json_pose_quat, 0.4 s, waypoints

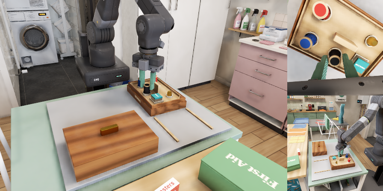R 550 44 82, 0 0 -100, 82 58 0, 31. Base. Camera 1202 -292 435, -79 39 -48, 43 90 2
{"arm": {"position": [0.550, 0.044, 0.082], "rotation": [0.002, -0.460, -0.888, 0.001], "gripper": 0.031}, "base": [0.000, 0.000, 0.000]}

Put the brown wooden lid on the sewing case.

{"arm": {"position": [0.584, 0.006, 0.137], "rotation": [0.001, -0.510, -0.860, -0.001], "gripper": 0.041}}
